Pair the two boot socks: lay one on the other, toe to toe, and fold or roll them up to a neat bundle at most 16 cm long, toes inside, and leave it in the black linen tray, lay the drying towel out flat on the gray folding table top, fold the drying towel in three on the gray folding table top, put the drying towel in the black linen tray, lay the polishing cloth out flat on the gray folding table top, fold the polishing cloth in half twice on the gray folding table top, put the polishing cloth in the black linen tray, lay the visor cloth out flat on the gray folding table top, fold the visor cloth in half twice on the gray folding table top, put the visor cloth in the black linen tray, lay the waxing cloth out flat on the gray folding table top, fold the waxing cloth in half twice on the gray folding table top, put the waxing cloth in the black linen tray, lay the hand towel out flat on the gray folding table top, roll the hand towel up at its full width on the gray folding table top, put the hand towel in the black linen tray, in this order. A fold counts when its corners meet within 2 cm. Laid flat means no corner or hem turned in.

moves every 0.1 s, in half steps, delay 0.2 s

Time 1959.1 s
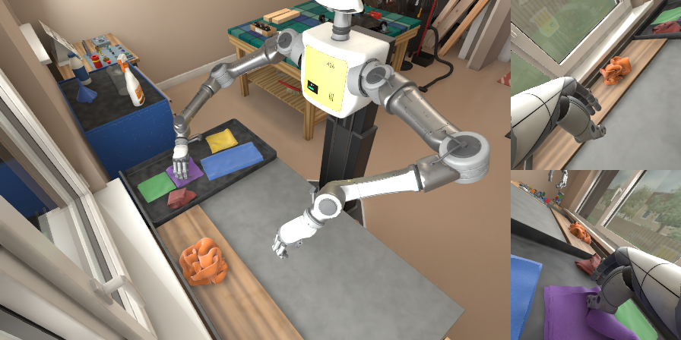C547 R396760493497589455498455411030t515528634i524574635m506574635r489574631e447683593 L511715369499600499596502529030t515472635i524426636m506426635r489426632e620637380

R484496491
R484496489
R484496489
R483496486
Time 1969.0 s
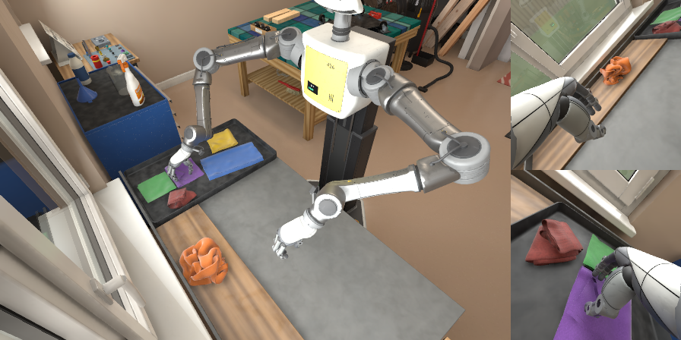C547 R394761495498600502411499455054t513516634i525586635m506586635r489587631e434655574 L511715369499600499596502529030t515472635i524426636m506426635r489426632e620638380

R500498500499500502500
hold
hold
hold
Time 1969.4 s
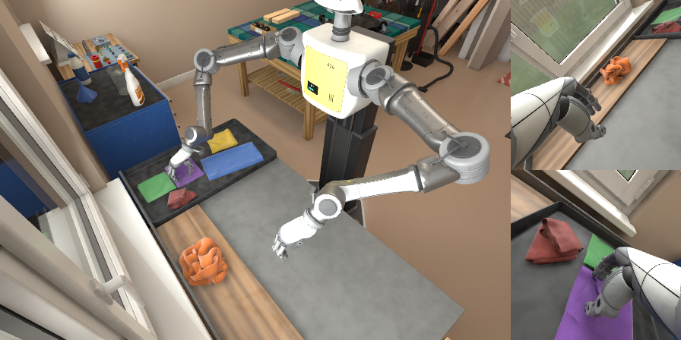C547 R394762495497600502411498455054t513516634i525586635m506586635r489587631e434656574 L511715369499600499596502529030t515472635i524426636m506426635r489426632e620638380

R502500501
R502502501
hold
R503502502
hold
R500502503
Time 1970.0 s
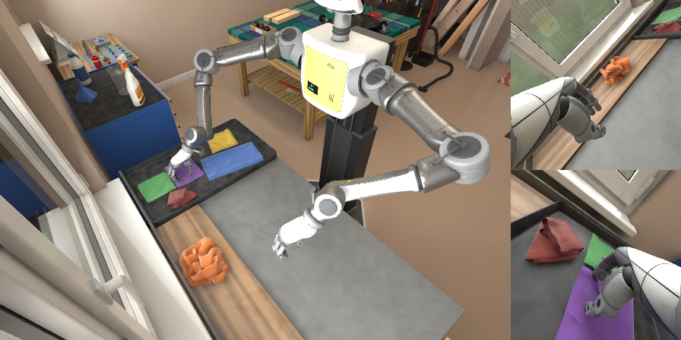C547 R394762494497600502411498455054t513516634i525586635m506586635r489587631e434656574 L511715369499600499596502529030t515472635i524426636m506426635r489426632e620638380

hold
hold
R502500501
R503500502t500497500i500502500m500502500r500502500
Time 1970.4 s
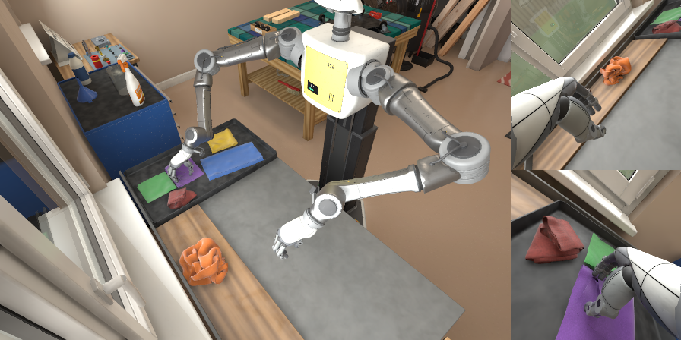C547 R394763494497600502411498455054t513516634i525586635m506586635r489587631e435657574 L511715369499600499596502529030t515472635i524426636m506426635r489426632e620638380

R507500505t499493500i500505500m500506500r500506500
R508500506t498488500i500509500m500509500r500509500
R508502506t498487499i500508500m500508500r500508500
R510502507t498489499
R510500507
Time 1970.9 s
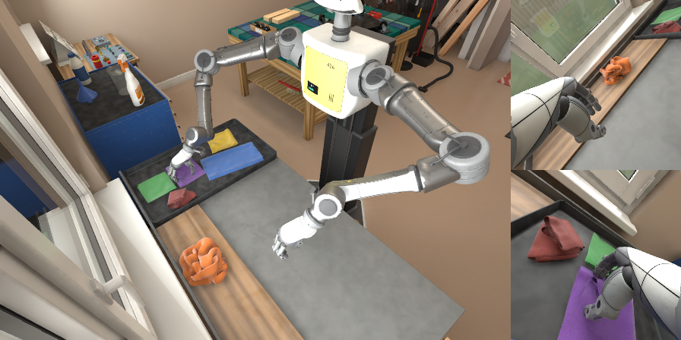C547 R395763495497600502411498455069t512508634i525593635m507594635r489594631e435657575 L511715369499600499596502529030t515472635i524426636m506426635r489426632e620638380

R508500506
Rt500499500
Rt500501501
Rt500502501
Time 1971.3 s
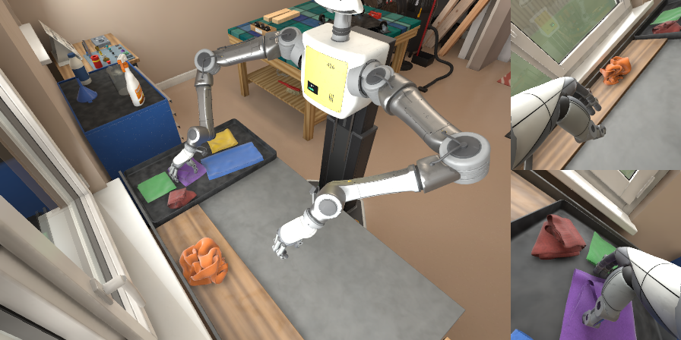C547 R396763496497600502411499455080t510500633i525596635m507596635r489597631e435657576 L511715369499600499596502529030t515472635i524426636m506426635r489426632e620638380

Rt500503501
Rt500503500
Rt501504500
R500498503t501504500
R500488503500500500500t501504500
R500480503t501504500
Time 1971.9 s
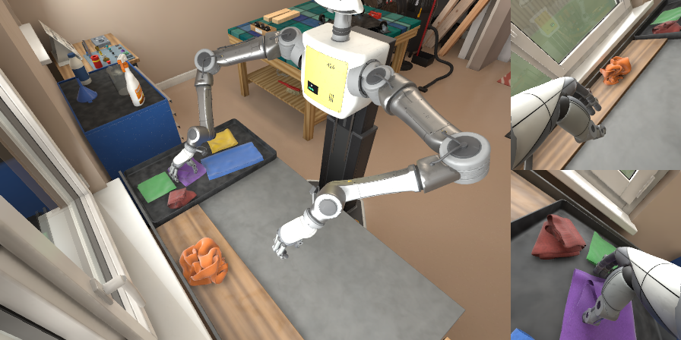C547 R396763496498600502411499455078t511502634i525596635m507596635r489597631e435657576 L511715369499600499596502529030t515472635i524426636m506426635r489426632e620638380

R502476501500500497500t500501500
R502478501
R502486501
hold
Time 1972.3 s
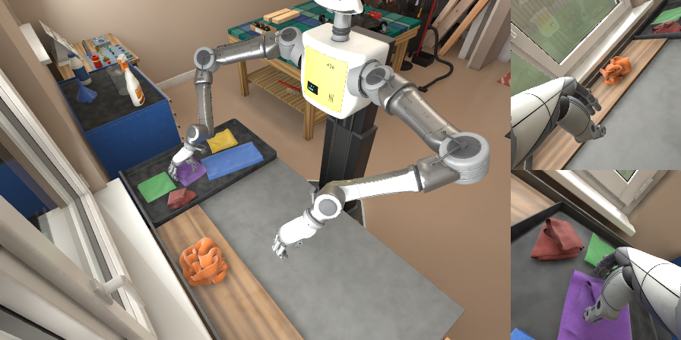C547 R396760496498600502411500455074t511506634i525596635m507596635r489597631e434654577 L511715369499600499596502529030t515472635i524426636m506426635r489426632e620638380

hold
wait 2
R504498505501498498500t500503500i500496500m500498500r500497500
R505496506t501506500i500493500m500494500r500494500
R508496510502498497500t502509500m500491500r500491500
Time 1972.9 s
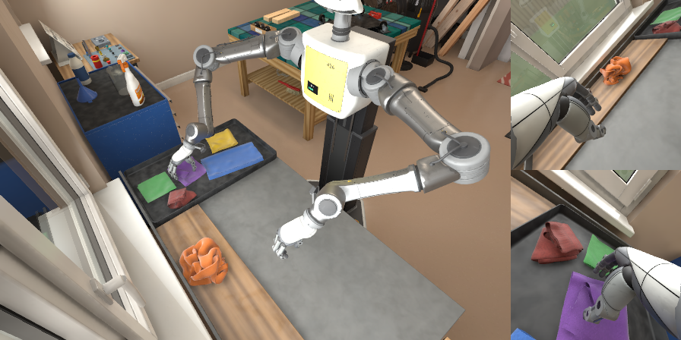C547 R397759496499600502411500455074t511506634i525596635m507596635r489597631e434653577 L511715369499600499596502529030t515472635i524426636m506426635r489426632e620638380

R509498511502496497500t501505500i500494500m500495500r500495500
R509498509502496497500t501505500i500495500m500495500r500495500
R507498505501498496500t501504500i500496500m500496500r500496500
R503500502t500508500i500496500m500497500r500497500
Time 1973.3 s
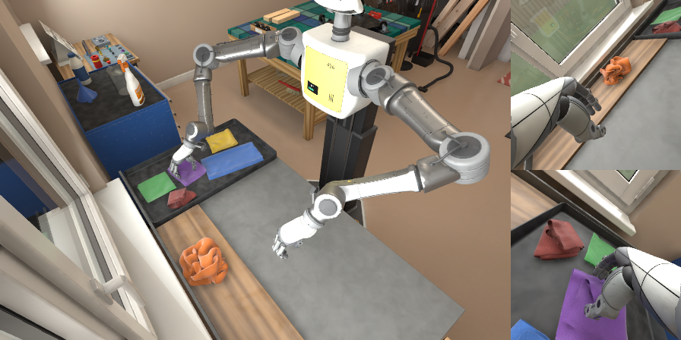C547 R398758498501600504412503453059t512513634i525589635m507589635r489589631e434652578 L511715369499600499596502529030t515472635i524426636m506426635r489426632e620638380

R500506503t500499500i500499500m500499500r500499500
R500512503500498500500t500502500i500498500m500499500
R502514501t500498500i500501500
R502512501e500508486
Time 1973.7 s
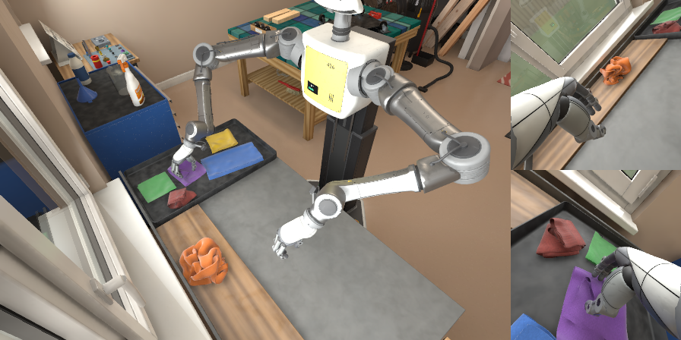C547 R399759498503600504412505453050t513518634i525584635m506586635r489586631e434651578 L511715369499600499596502529030t515472635i524426636m506426635r489426632e620638380

R502510504i500501500
hold
hold
hold
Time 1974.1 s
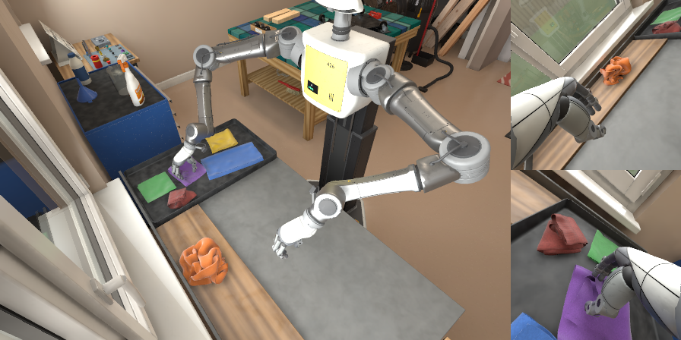C547 R399762498503600504412505452051t513517634i525585635m506585635r489586631e434653577 L511715369499600499596502529030t515472635i524426636m506426635r489426632e620637380

hold
hold
R500498500
hold
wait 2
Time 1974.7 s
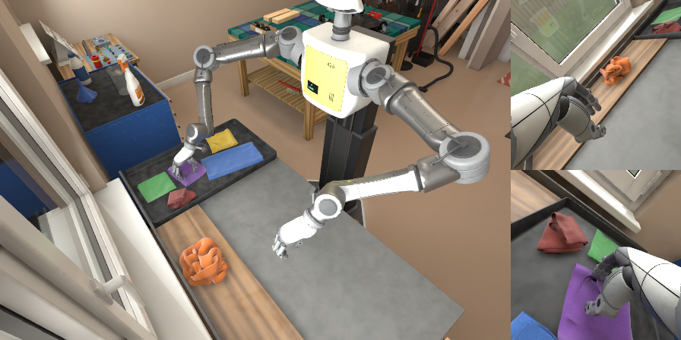C547 R399762498503600504412505452051t513517634i525585635m506584635r489586631e434653577 L511715369499600499596502529030t515472635i524426636m506426635r489426632e620637380

R500500503m500500501
R500502503
hold
R502502501
R502504501m500501500
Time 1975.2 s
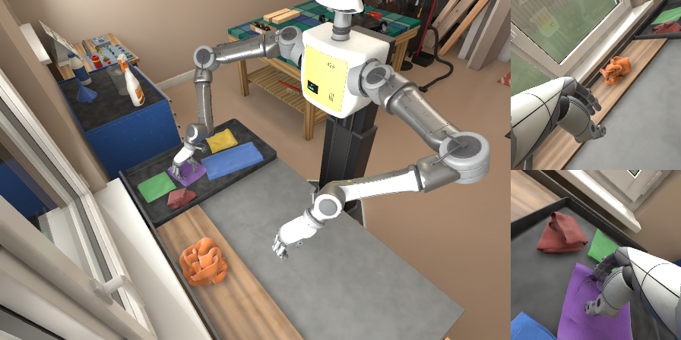C547 R398763498503600504412505452051t513517634i525585635m506584636r489585631e434653577 L511715369499600499596502529030t515472635i524426636m506426635r489426632e620637380

hold
R502502501
hold
Rr500500501
Rm500502500
R502504501
hold
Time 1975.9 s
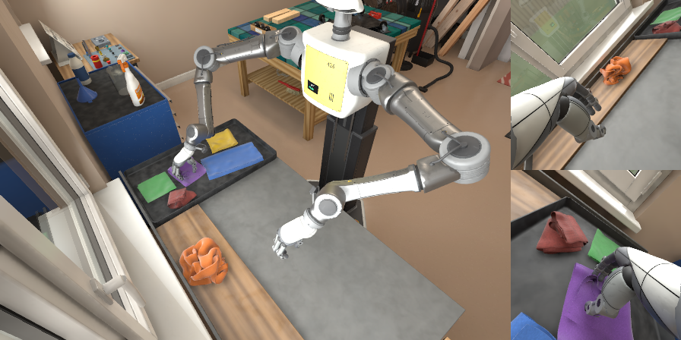C547 R398763498502600504412504452051t513517634i525585635m506584635r489585632e434654577 L511715369499600499596502529030t515472635i524426636m506426635r489426632e620637380

R503502502
Rr500500499
Rm500503501
hold
Rm501503502
R502500501
R502496501502498501500
R502492501505496503500
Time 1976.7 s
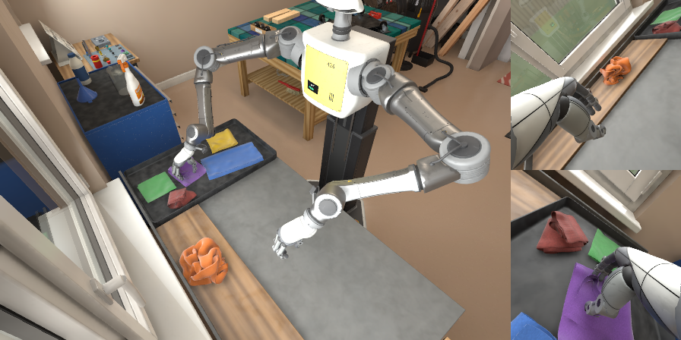C547 R398763498502600504412504452051t513517634i525585635m506584635r489585631e434654577 L511715369499600499596502529030t515472635i524426636m506426635r489426632e620637380

R503486500507492505500m500502501
R504484498505492506500m499500500
R504486501505492506500m499498499
R503490500505490506500
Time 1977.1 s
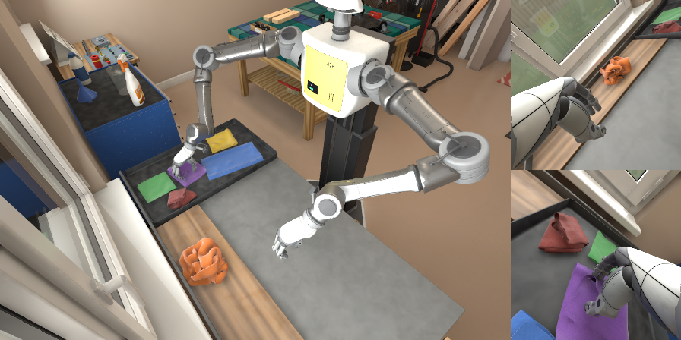C547 R398761498499600508414503449053t513517634i525585635m507587637r489585631e434652576 L511715369499600499596502529030t515472635i524426636m506426635r489426632e620637380

R501494498509490509500
R504498498509488511500
R505500496509488511500
R504502498509488511500
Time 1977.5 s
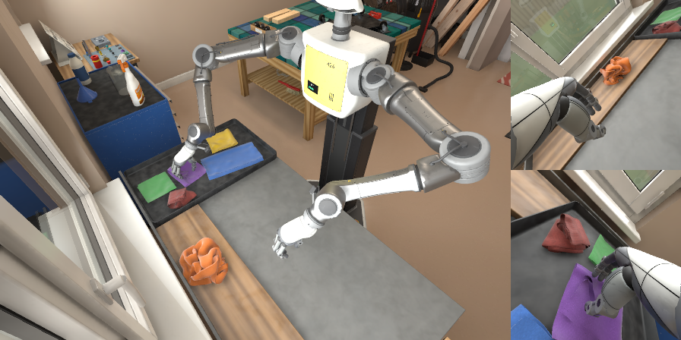C547 R398760498493599512418501443052t513517634i525585635m506585635r489585631e434651575 L511715369499600499596502529030t515472635i524426636m506426635r489426632e620637380

R502502497510488514500
R501502498510488514500
R503504500508488510500
R502504501507490507500e500502483
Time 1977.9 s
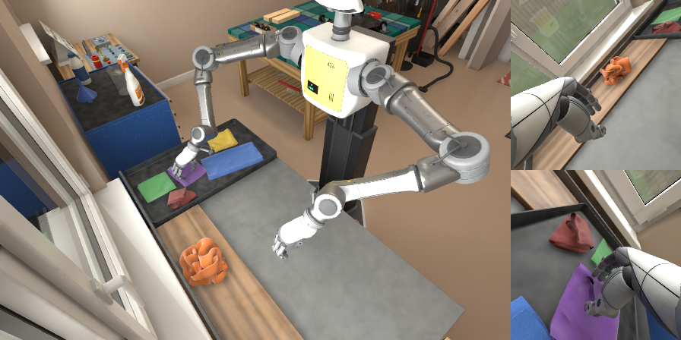C547 R398760497482597518423497436052t513517634i525585635m506585635r489585631e434652573 L511715369499600499596502529030t515472635i524426636m506426635r489426632e620637380

R502508501505494506500
R502508501504496505500
R502510504
R502504504502498501500
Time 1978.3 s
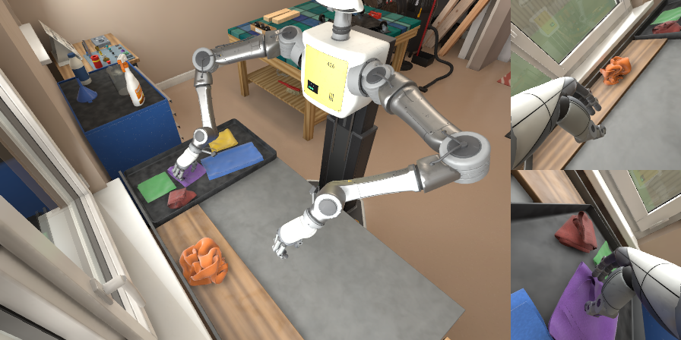C547 R398762497475595521428496431052t513517634i525585635m506585635r489585631e434652570 L511715369499600499596502529030t515472635i524426636m506426635r489426632e620637380

hold
R502498501
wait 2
R502500501
R502502501
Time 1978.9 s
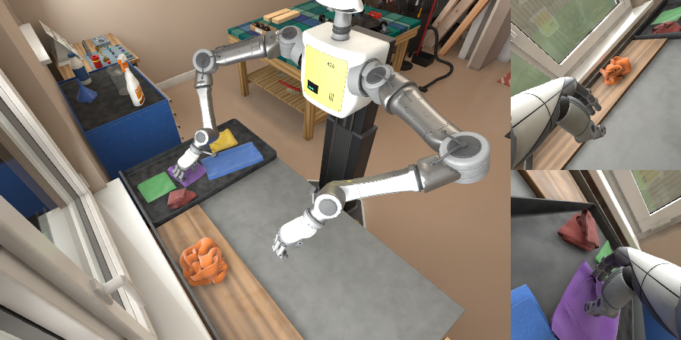C547 R398763497474594522429497430052t513517634i525585635m506585635r489585631e434653570 L511715369499600499596502529030t515472635i524426636m506426635r489426632e620637380

R500504503
hold
R500502503
R500504503
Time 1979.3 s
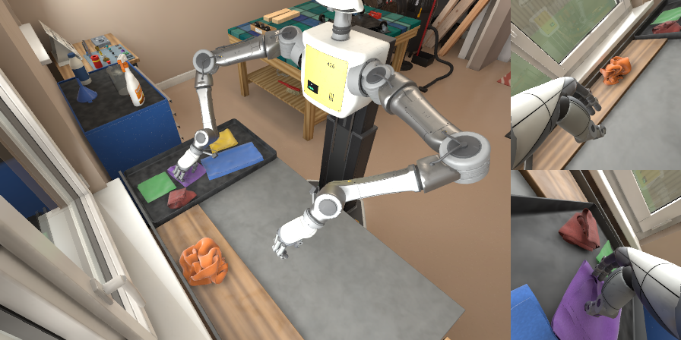C547 R398763497474594522429497430052t513517634i525585635m506585635r489585631e434654570 L511715369499600499596502529030t515472635i524426636m506426635r489426632e620637380

hold
R500502503i501500501
hold
hold
R500504503t500501501
hold
hold
Ri501501500
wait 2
R500504503501500498500t500501499
R500502503502500497500
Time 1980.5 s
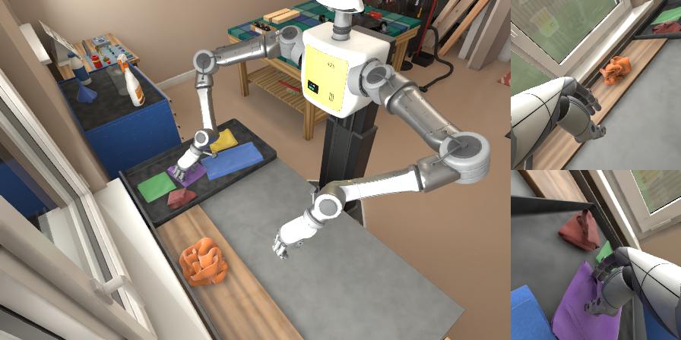C547 R398763497474594522429496430051t513517635i525584636m506585635r489585631e434654570 L512715369499600499596502529030t515472635i524426636m506426635r489426632e620637380

Ri501502500
hold
R502502504501498498500t500499500
hold
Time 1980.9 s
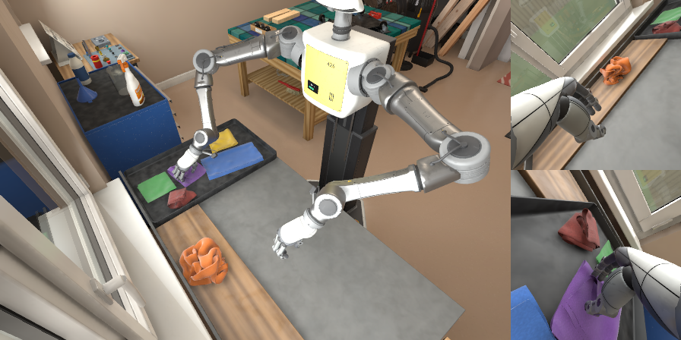C547 R398763497475594522428498430050t513518634i525584635m506585635r489585631e434654569 L511715369499600499596502529030t515472635i524426636m506426635r489426632e620637380

R500502503501500498500
hold
hold
Rt500498500i500503500m500502500r500502500
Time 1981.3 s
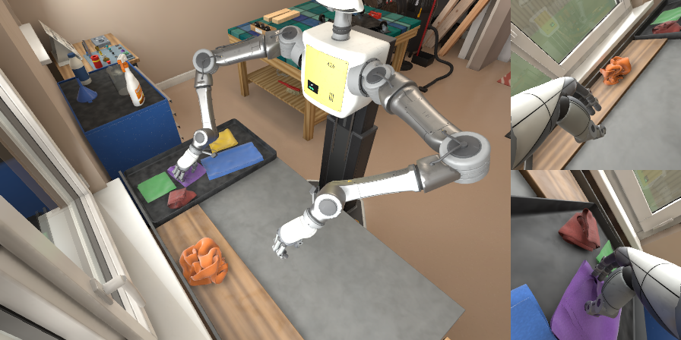C547 R398763497475594522429498430051t513517634i525585635m506585635r489585631e434653569 L511715369499600499596502529030t515472635i524426636m506426635r489426632e620637380

R500502500t499495500i500508500m500505500r500505500
R497502498t499492500i500513500m500508500r500508500
R495502497t498491500i501516500m500509500r500509500
R495502497i501513499
R495502497i501508499
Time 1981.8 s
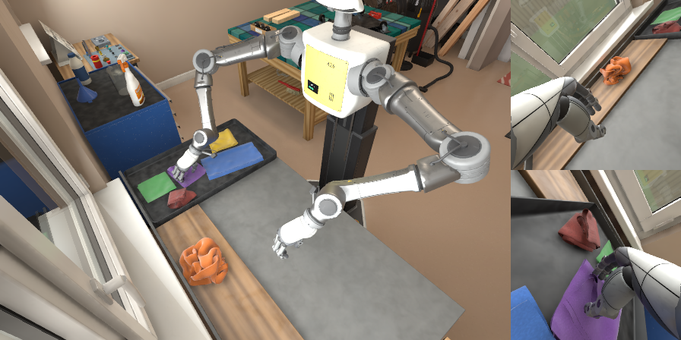C547 R398763497476594523429498430061t512513634i525590635m506590636r489590631e434654569 L512715369499600499596502529030t515472635i524426636m506426635r489426632e620637380

R494502498
Ri501500500
Ri500498501
R502500501i500497501
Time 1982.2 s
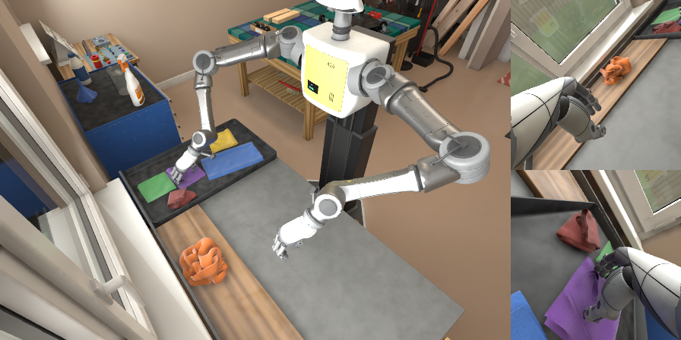C547 R396764495476594523429499430076t511506634i525602634m506596635r489596631e434654567 L511715369499600499596502529030t515472635i524426636m506426635r489426632e620637380

Ri500495501
Rt500502500i500498500r500499500
Rt500506501i500495501m500498500r500496500
Rt500511500i500493501m500497500
R502502504499500502500t500511500i500492501m500496500
R502504504t500507499r500498500
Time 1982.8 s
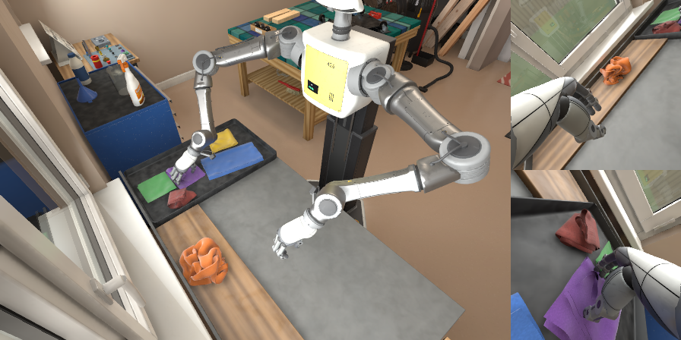C547 R396763495476594523429498430072t512509634i525601635m506595635r489594631e434654567 L511715369499600499596502529030t515472635i524426636m506426635r489426632e620637380

R502504504499500502500t500503500i500495500m500497500r500496500
Rt500502500m500497500r500496500
Rt500501500r500496500
Ri500498500m500498500r500497500
